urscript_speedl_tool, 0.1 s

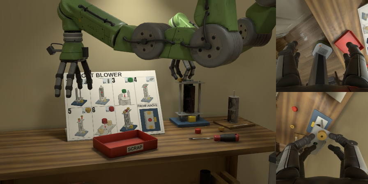R 215 215 1618, 11 99 10, -68 0 73, 36, tips 19 -26 146, 18 26 147, -18 25 146, -18 -25 146. L -201 185 1074, 0 100 0, 30 0 96, 126, tips 18 74 147, 18 -74 147, -18 -74 147, -18 74 147. Base. Camera 1298, 0 18 98, 100 0 0

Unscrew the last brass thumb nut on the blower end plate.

speedl(in_tool([0.006, -0.036, 0.011, 0.33, 0.00, 2.23]), a=5) # right
rq_move(183) # right
set_thumb([0.000, 0.000, 0.000]) # right
set_index([0.000, 0.000, 0.000]) # right
set_middle([0.000, 0.000, 0.000]) # right
set_ring([0.000, 0.000, 0.000]) # right
speedl(in_tool([0.000, 0.000, 0.000, 0.00, 0.00, 0.00]), a=5) # left
rq_move(0) # left
set_thumb([0.000, 0.000, 0.000]) # left
set_index([0.000, 0.000, 0.000]) # left
set_middle([0.000, 0.000, 0.000]) # left
set_ring([0.000, 0.000, 0.000]) # left
set_base([0.000, 0.000, 0.00])
